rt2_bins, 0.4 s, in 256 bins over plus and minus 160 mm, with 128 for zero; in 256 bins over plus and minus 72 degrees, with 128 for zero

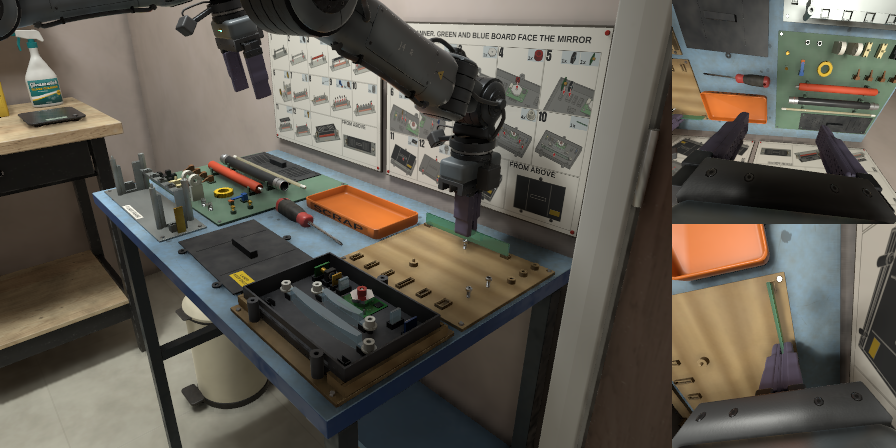R 488 -213 27, 0 0 -100, 100 0 0, 3. L 323 170 235, 19 -2 -98, 12 99 0, 94. Base. Camera -147 -679 385, 56 72 -41, 78 -62 -3

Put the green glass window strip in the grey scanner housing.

0 126 128 148 128 128 128 254 128 128 128 128 128 128 0 128 128 128
